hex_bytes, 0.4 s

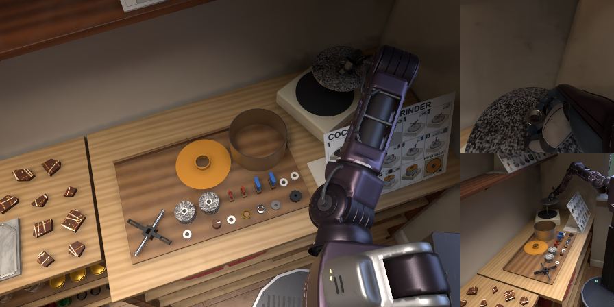R 302 930 811, -46 83 31, 56 0 83, 16, tips 14 19 92, 15 57 93, 5 38 53, -8 36 47, -18 35 43. Base. Camera 1156, -6 88 47, 100 7 0

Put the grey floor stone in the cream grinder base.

83F782A087ED8337F3FE3800800800800800800800800800800800800800800800800800800
